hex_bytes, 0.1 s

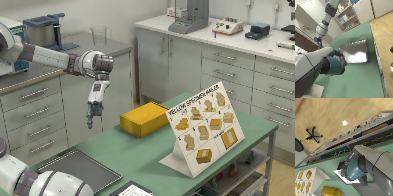R -38 947 1144, 28 0 96, 0 100 0, 0, tips 21 50 152, 25 66 154, 8 55 79. L -242 869 1657, 10 99 -2, 19 0 98, 0, tips 44 -96 117, 40 -136 150, 7 -50 80. Base. Camera 1905, -1 42 91, 100 2 0

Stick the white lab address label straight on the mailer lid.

8267D87F4800800800FFF800800800800800800800800800800800800800800800FFF800800800800800800800800800800800800
